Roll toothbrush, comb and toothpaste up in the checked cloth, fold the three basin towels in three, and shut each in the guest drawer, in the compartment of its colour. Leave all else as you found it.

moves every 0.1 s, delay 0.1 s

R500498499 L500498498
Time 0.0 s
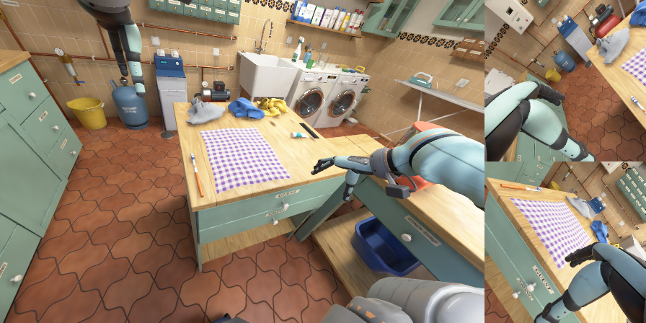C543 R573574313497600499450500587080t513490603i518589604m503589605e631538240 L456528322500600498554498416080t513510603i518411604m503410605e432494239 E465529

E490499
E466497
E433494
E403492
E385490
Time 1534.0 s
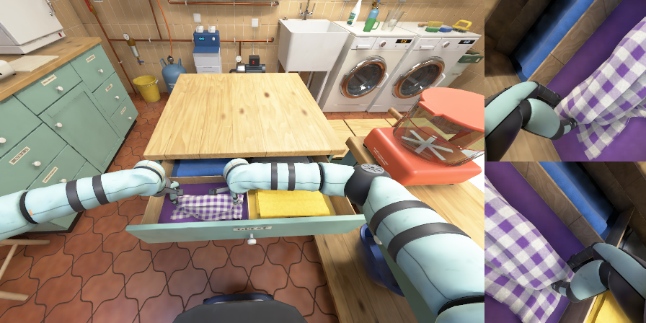C551 R497636313499593465501536593001t514534603i518547604m503548604e569575292 L440637314500593462504462407000t513465603i518453605m504453604e384568265 E497534

Rt499488502i500509501m500508501 Lt499513501i500491500m500492501
Rt499494501i500504500m500503500 L500498498t500508501i500495500m500497501
R501498499501500500500t500492500i500507500m500507500 Lt500509500i500492500m500493500
R501498498t500499500i500501500m500501500 L500498499t500502500i500498500m500498500
Rt500494500i500506500m500506500 L501498499501500500500t500506500i500494500m500493500
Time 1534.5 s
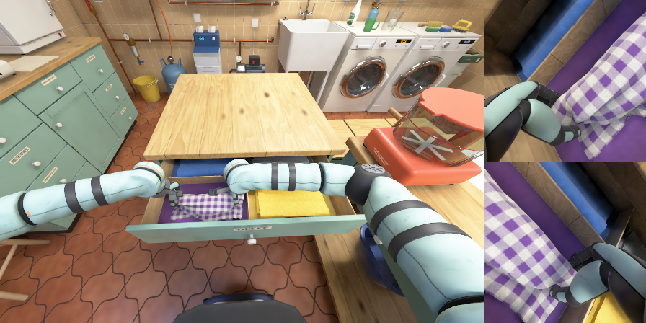C551 R497636312499594465501535594017t513524605i518554605m503554605e570574292 L440637314500593463504463407019t512477604i518445605m504446605e384568264 E497534

Rt500498500i500502500m500502500 L501498498t500502500i500498500m500497500
R501499498t500493500i500507500m500507500 Lt500507500i500493500m500493500
R501498498501500500500t500498500i500501500m500501500 Lt500502500i500498500m500498500
R501495499t500494500i500506500m500506500 L501495499501500500500t500507500i500494500m500494500
R500491500502500501500t500498500i500501500m500501500 L500491499502500500500t500502500i500498500m500498500
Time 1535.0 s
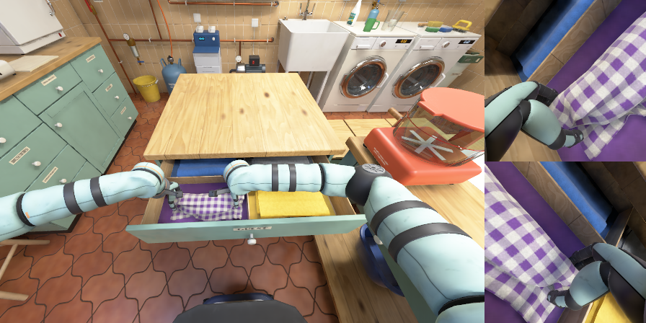C551 R497636312499594466501534594031t513518605i518561605m503561605e570574292 L440637313500593464504464407032t512483604i518438605m503438605e384568264 E497534

R500489499503500501500t500494500i500506500m500506500 L499489498503500500500t501505500i500496500m500496500
R501489499t500498500i500501500m500501500 L499488498t501502500i500498500
R501489499502500500500t500496500i500504500m500504500 L500488499502500501500t500503500i500497500m500497500
R501487499503500500500t500498500i500501500m500501500 L501488500503500501500t500502500
R501482498503500500500t500497500i500503500m500503500 L501484499503500500500t500502500i500498500m500498500
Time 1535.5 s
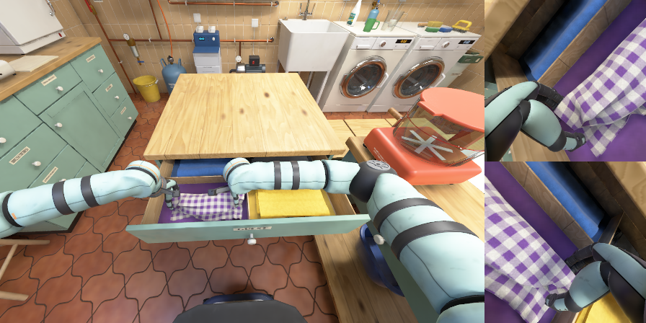C551 R497631312498595470501530595039t512514605i518565605m503565605e571572293 L439632313500595468504468405041t513487604i518434605m503434605e382565263 E497534

R502478498502500500500 L501478498502500500500t500502500i500498500m500498500
R502476498502500500500t500498500i500503500m500503500 L503476498502500500500t500502500
R501476497503500500500t500498500 L503476499503500500500t500502500i500498500m500498500
R500477497503500500500i500502500 L502477499503500500500
R500477498502500500500t500498500i500502500m500502500 L502477498503500500500t500502500i500498500m500498500
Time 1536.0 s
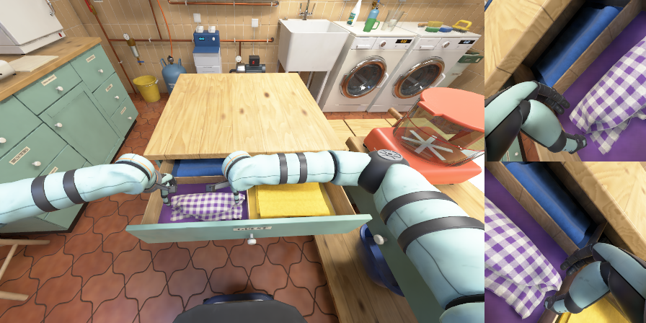C551 R498620311498597475501525597046t512510605i518569605m503569605e572565295 L440621313500596473504473404046t513490604i518431605m503431605e380560262 E497534

R501477498503500500500e500490502 L501477497502500501500m500499500
R501478498 L501478497502500501500
R501485499501500500500 L501486498
hold
hold
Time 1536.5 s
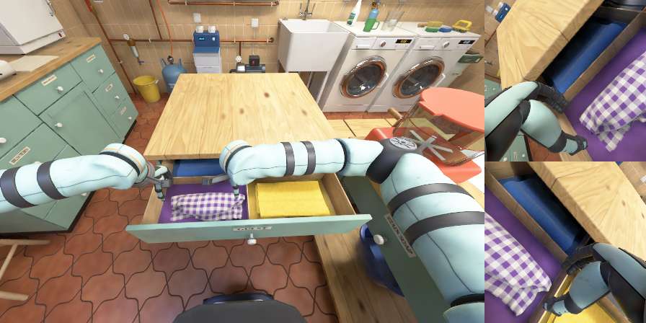C551 R498610311498598479501521598049t512509605i518571605m503571605e573559296 L440611313499597477504478403049t513492604i518429605m503430605e379554262 E497534

hold
hold
hold
R502496499e500495499 L501494499
R502488499501500500500e500479498 L502486499501500500500e502492498
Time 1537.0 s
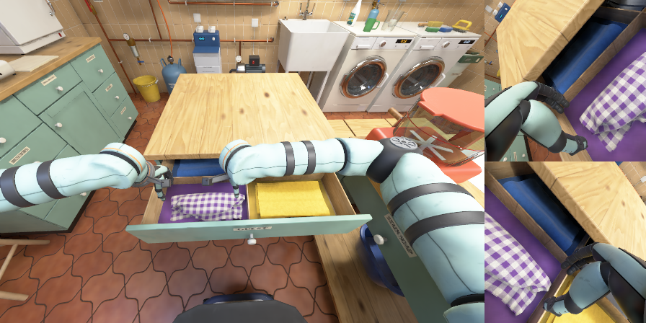C551 R498610311498598479501521598049t512509605i518571605m503571605e573559296 L440611313499597477504477403049t513492604i518429605m503430605e379554262 E497534

R501479498e498466495 L501479498e503485496
R501478497e497465492 L501478498e504483495
R501483498e497471492 L501483498e505486496
R501493500e497483495 L501493499e504494498
R501500501e498495499 L500500501499500500500e502501501
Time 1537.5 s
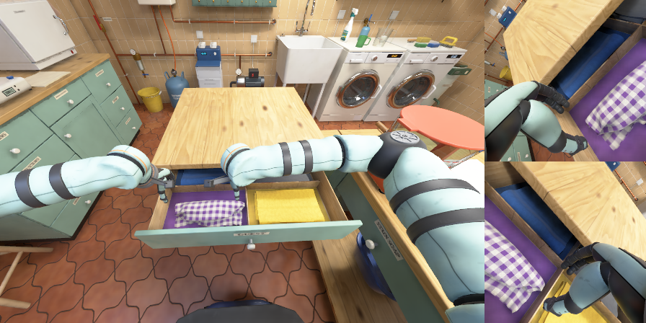C548 R498612317498598480501520598049t512509605i518571605m503571605e572553300 L440612319499598478504478403049t513492604i518429605m503430605e380557266 E497534

hold
hold
hold
R501497498500500500500
R505493501 L503494499502501500500
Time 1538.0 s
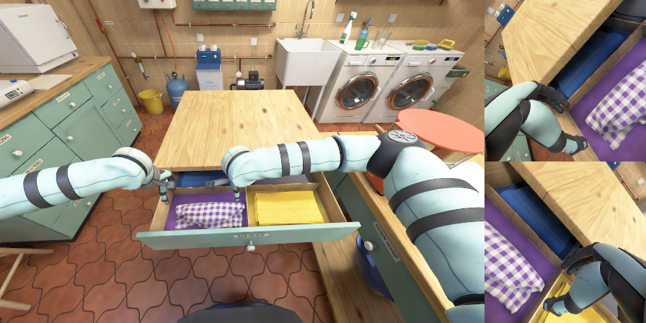C548 R498614318498598480501521598049t512509605i518571605m503571605e572553300 L440614319500597477504477403049t513492604i518429605m503430605e380558266 E497534

R513485505502500501500 L507490500504504500500
R519480508503500501500 L509486501504506500500t500501500m500499500
R520479509503500500500 L510483502505506500500
R519478508503500500500 L509483502505506500500i500499500
R518478508503500500500 L508484501505506500500
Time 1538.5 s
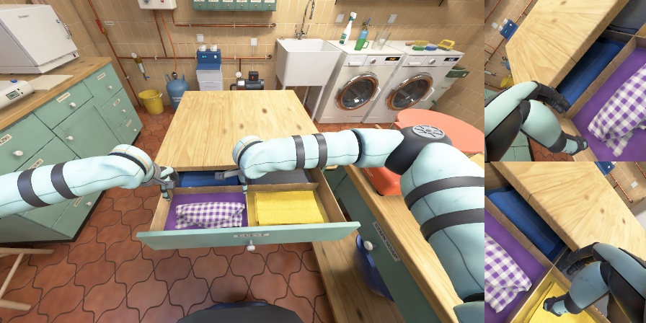C547 R505607321498598483501517599049t512509605i518571605m503571605e579548298 L443609320498599484497484401050t513492604i518429605m503429605e380557266 E497534

R520480509503500500500t501499500 L513486500505508499500
R523484511504500500500 L520491499504512499500
R525486513505500500500t500498500i500501500m500501500 L526494498504514500500
R527486514505500500500 L528494497504515500500
R528487513504500500500i500502500m500502500 L528493496504515499500
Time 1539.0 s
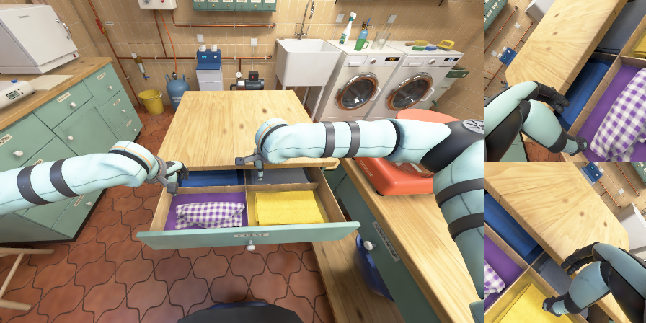C547 R516597328497599490501510600050t513508605i518571605m503571605e590543294 L452603322497600493478492403051t512492604i518429605m503429605e383557269 E497534

R528487513504500500500t500499500 L527493496504515499500
R527487513505500500500t500499500 L526494497504515500500
R526488513505500500500 L527494498504515500500
R526488513505500500500t500498500i500501500m500501500 L527494498504515499500
R527487514504500500500 L526494497504515499500
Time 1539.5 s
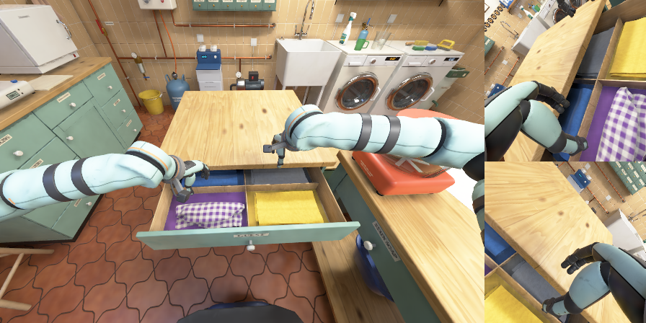C547 R532591336497600499501501600053t513506605i518572605m503573605e602541287 L468600321496600501450499413051t513493604i518429605m503429605e388560275 E497534

R527487514505500500500i500501500m500501500 L525494497504515499500
R526487514505501500500 L525494497504515499500
R525487514505500501500t500499500i500501500m500501500 L526494497504515499500
R525487514505500501500 L526496497504515499500
R520490509503500500500 L524500491504515500500
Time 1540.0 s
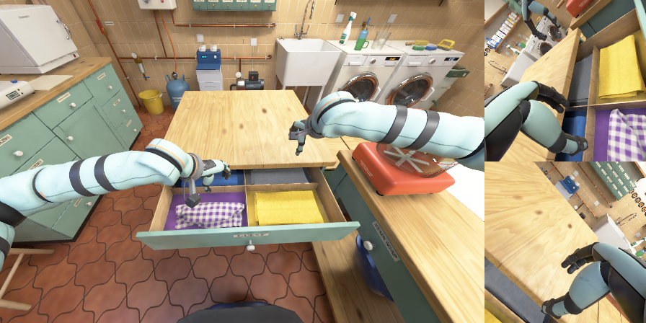C547 R546585344496600508501492600056t512505605i518573606m503573605e610540279 L483598321499600509427506432051t513493604i518429605m503429605e396563281 E497534

R509494503 L520505479504515502500
R501497500 L517509471504515503500
L516510470503514504500
L515510471503514504500
L516511471503514503500
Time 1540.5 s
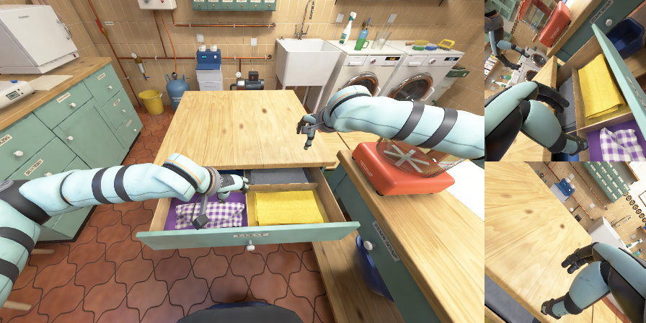C547 R552583347496599510501490599057t512505605i518574606m503574605e613539277 L495601310498599517411506455051t513493604i518429605m503429605e402567284 E497534

L516511470503514503500
L515511470503514504500
L515512470503515504500
L515512471503515503500
L511514476506511503500
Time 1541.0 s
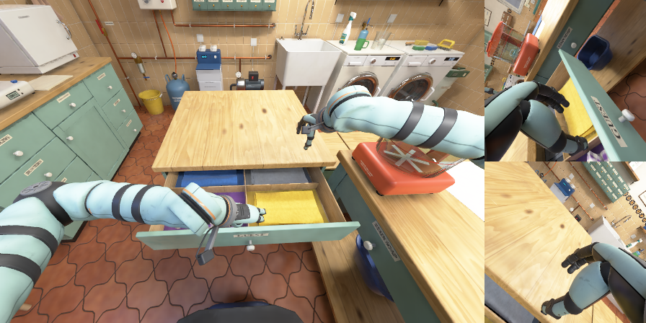C547 R552583347496599510501490599057t512505605i518574606m503574605e612539277 L505608295497597524402501482051t513493604i518429605m503429605e410573286 E497534

L505518486511505502500
L500520492513502501500
L499519493514501501500
L500519493515501501500
L500520493515501501500
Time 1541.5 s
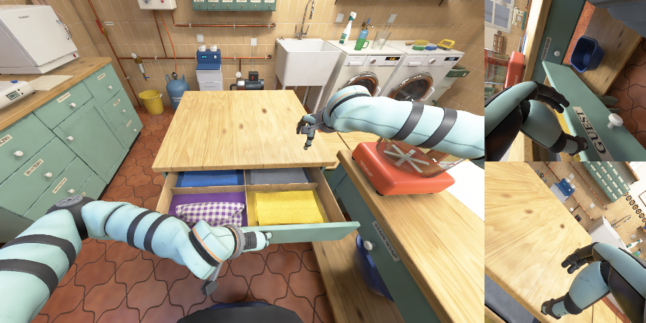C547 R552583347496599510501490599057t512505605i518574606m503574605e612539277 L508618287497590543400500493051t513493604i518429605m503429605e414584283 E497534

L500520493515501501500
L500520494515501501500
L501520494515501501500
L500522493515500501500
L500520495515500501500
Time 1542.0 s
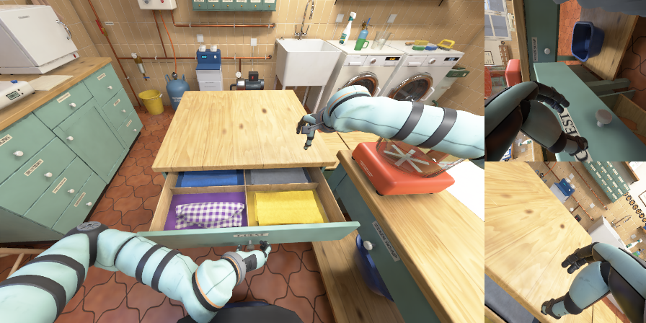C547 R552583347496599510501490599057t512505605i518574606m503574605e612540277 L509629285496574567400500495051t513493604i518429605m503429605e416598275 E497534

L500516498514501501500
L499514501513501501500e502505495
L499513501513500500500e503505496
L499512501513500500500
L500513502512500501500
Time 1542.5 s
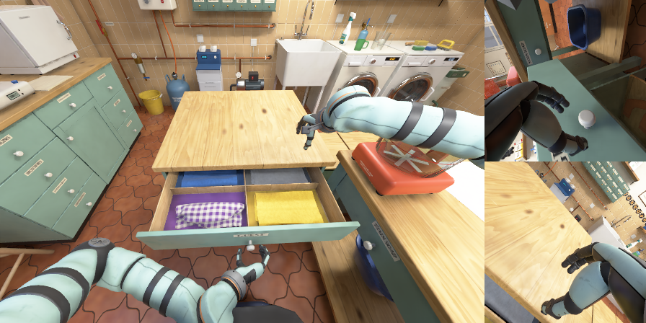C547 R552583347496599510501490599057t512505605i518574606m503574605e612540277 L509638284496553584400500495051t513493604i518429605m503429605e417604269 E497534

L500510502509500501500
L500503500505500500500
hold
hold
hold
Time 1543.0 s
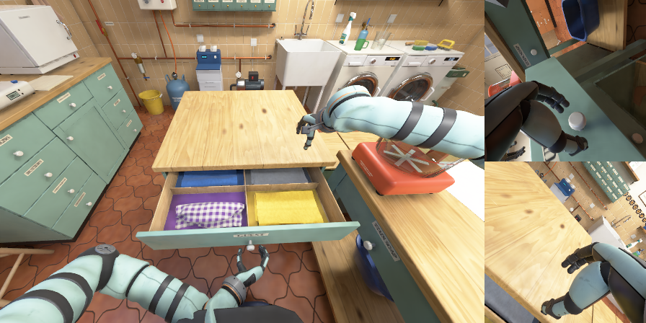C547 R552583347496599510501490599057t512505605i518574606m503574605e612540277 L509641285496541591400500495051t513493604i518429605m503429605e419607266 E497534

hold
hold
R498498499 L498499500
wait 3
R499499498 L499500502
L499501505
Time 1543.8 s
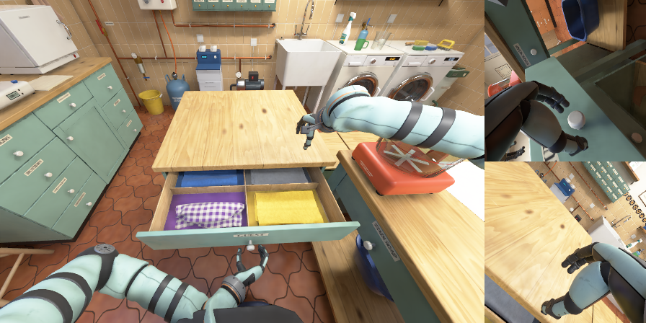C547 R551583347496599510501490599057t512505605i518574606m503574605e612540277 L508642285496541591400500495051t513493604i518429605m503429605e418607266 E497534

R499498499 L499501506
L499501506
L499501503
hold
hold
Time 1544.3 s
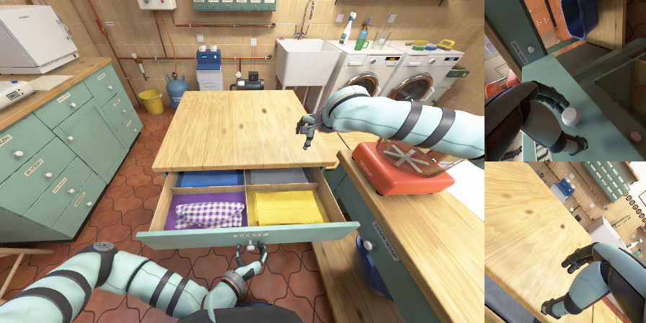C547 R551583347496599510501490599057t512505605i518574606m503574605e612540277 L508643288496541591400500495051t513493604i518429605m503429605e418606268 E497534

Lt500497500i500503500m500503500
Lm500501500
Lt501487499i500509500m500504500
Lt500497500i500503500m500503500
Lt500490499i500507499m500505499
Lt500503500i500499500m500502500
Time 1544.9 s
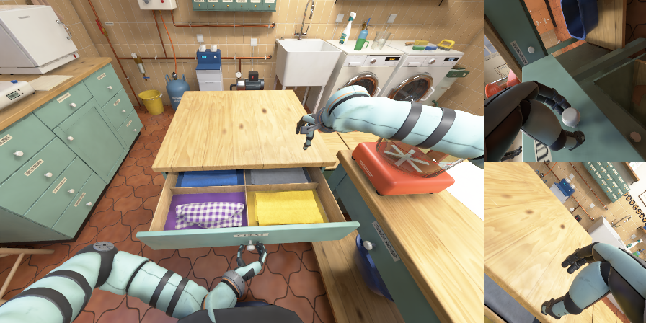C547 R551583347496599510501490599057t512505605i518574606m503574605e612540277 L508643288496541591400500495038t513485604i518435605m503432605e418606268 E497534

Lt500499500i500502500m500502500
Lt500500501i500502501m500504501
Lt500497500i500502500m500501500
Lt501487498i500508499m500504499
Lt500497500i500504500m500504500
Lt500497500i500499500m500505500
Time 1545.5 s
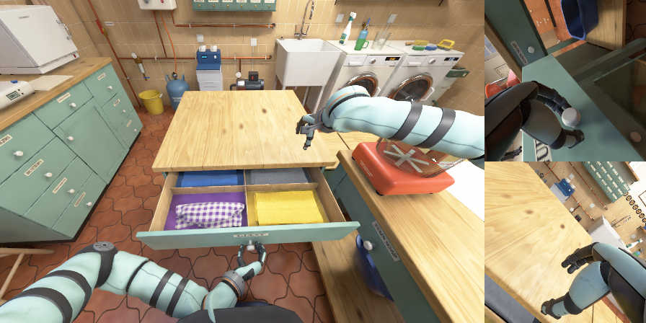C547 R551583347496599510501490599057t512505605i518574606m503574605e612540277 L508643288496541591400500495031t513481604i518438605m503437605e418606268 E497534

Lt499501501
Lt499501500i500502500m500501500
Lt500489497i500510498m500503499
Lt502478493i499517496m500507498
Lt503474490i499520494m500509497
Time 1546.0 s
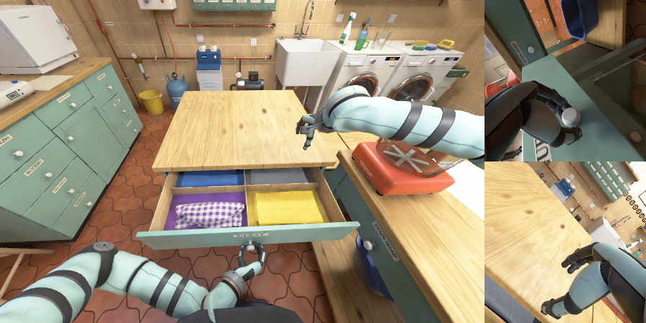C547 R551583347496599510501490599057t512505605i518574606m503574605e612540277 L508643288496541591400500495024t513477604i518439605m503441605e418606268 E497534

Lt503478492m500506498
L500498498t503481493m500504499
Lt503480491i499520493
Lt504479490i499520493m500502499
Lt504477490i500522493m500503499
hold
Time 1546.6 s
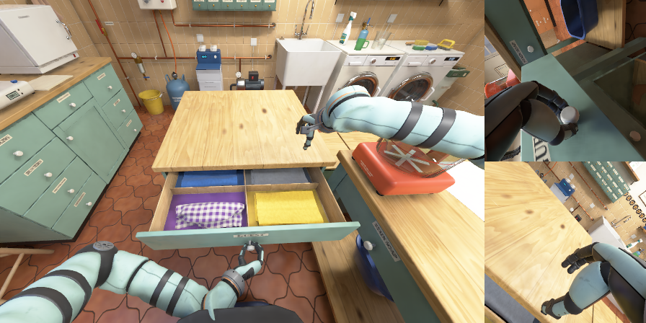C547 R551583347496599510501490599057t512505605i518574606m503574605e612539277 L508643288495541591400500495011t512470602i516442605m503450602e418605267 E497534

hold
Li498522493m500503500
hold
hold
Lt506481491i498520492m500502500
L499499498
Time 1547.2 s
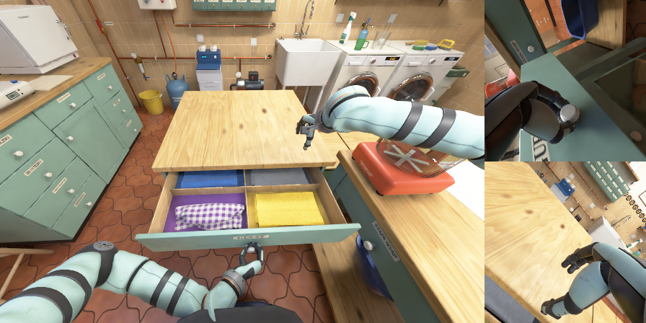C547 R551583347496599510501490599057t512505605i518574606m503574605e612540277 L508643288495541591400500495002t511466601i519447605m503455601e418606268 E497534

L499499501
L498501503t507481492i493520492m500499502
L497501505
L497501511e500491510
L497502519t508482491i491520491m500498502
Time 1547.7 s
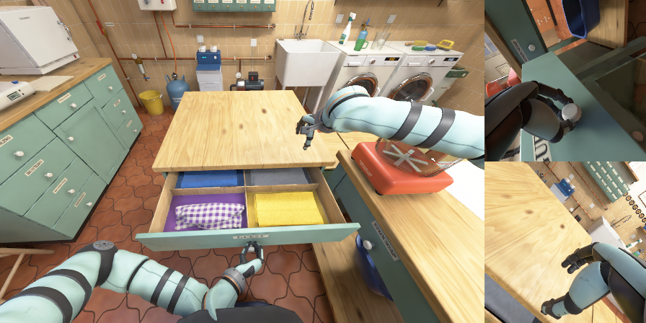C547 R551583347496599510501490599057t512505605i518574606m503574605e612540278 L508642290496541591400501495000t511464601i525449605m504457600e418605269 E497534

L497502523
L497501524
L497501524t509481491i492522490
L497502524
L497502523e501486512
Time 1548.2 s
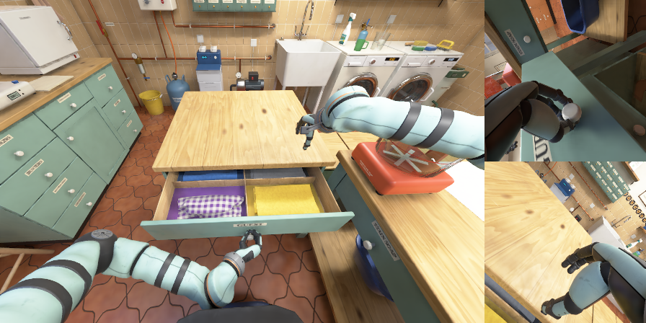C547 R551583348496599510501490599057t512505605i518574606m503574605e612540278 L508642300495541591400501495000t511464601i523449605m504458600e418600274 E497534

L497502523i498519491e501487512
L497502523e501489510
L497502524t511480491m500499502
L496502524i503516493
L496502524
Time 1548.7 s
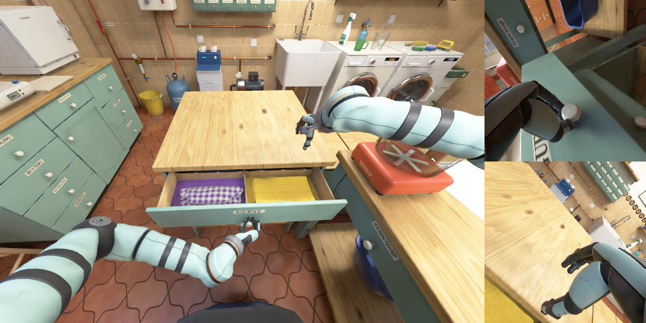C547 R551583348496599510501490599057t512505605i518574606m503574605e612540278 L508642312496541591400500496000t511464601i513451604m504457600e419595279 E497534

L497502524
L497502524
L497502523e505492507
L497503523e505492507
L497503522e505494506
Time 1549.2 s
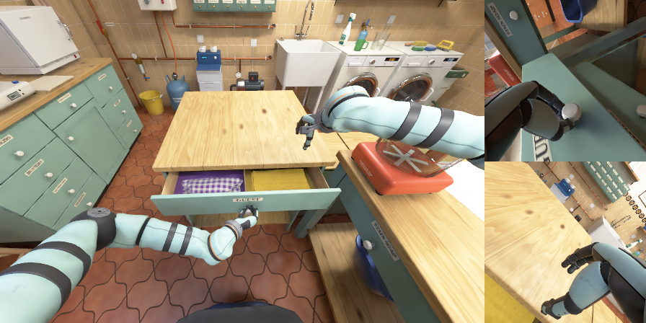C547 R551583348496599510501490599057t512505605i518574606m503574605e612540278 L507642323496541591400500496000t511463602i514451604m504457600e420590283 E497534

L498503522
L498503523t510481490i502518492
L498503522
L498504520
L497505518t503480490i494516493m500499502
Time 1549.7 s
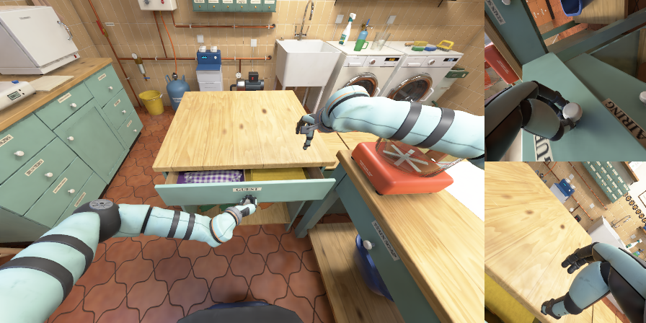C547 R551583348496599510501490599057t512505605i518574606m503574605e612540278 L507642334496541591400501496000t513464602i523450605m504458600e422587285 E497534

L496506516
L496505515
L497503515
L496502515i497518492e506494504
L496502513e505495504
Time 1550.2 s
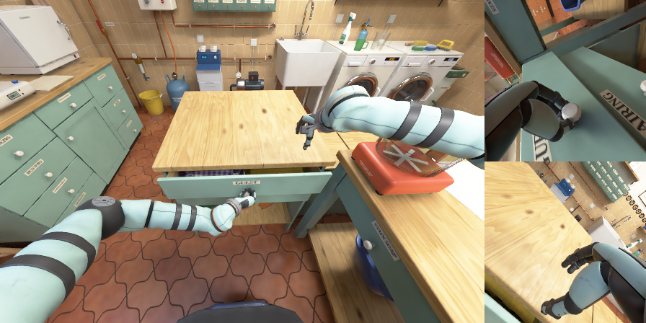C547 R551583348496599510501490599057t512505605i518574606m503574605e612540278 L507642342496541591400501495000t511463601i519449605m504459600e424586286 E497534

L497502510
L497503508i503519493m500500501
L497503508
L497503507
L497503507
